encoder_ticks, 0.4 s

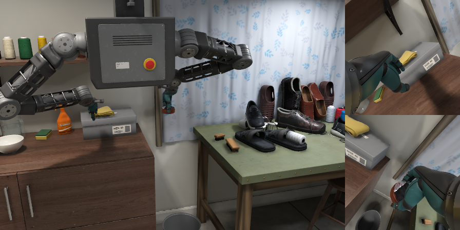R joints 45 75 -85 138 15 -65 82, 375 -241 243, 0 -1 -100, 100 0 0, 66, tips 16 8 124, 21 87 125, 4 90 125, -12 85 122. L joints -16 54 -39 140 -24 -57 66, 359 164 246, 33 -5 -94, -93 15 -34, 42, tips 15 -18 125, 21 -75 125, 4 -75 126, -12 -76 122. Torso joints 519. Base. Camera -1292 159 749, 92 -24 -30, -25 -97 -1
2563,2898,1079,3615,2214,1314,2982,66,16,8,124,21,87,125,4,90,125,-12,85,122,1868,2661,1604,3642,1771,1399,2800,42,15,-18,125,21,-75,125,4,-75,126,-12,-76,122,519,0,0,2048

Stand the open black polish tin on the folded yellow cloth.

2564,2899,1080,3614,2215,1314,2980,51,17,32,121,20,73,125,4,83,125,-12,82,122,1871,2659,1603,3641,1773,1399,2798,42,15,-18,125,21,-75,125,4,-75,126,-12,-76,122,519,-1,98,2047
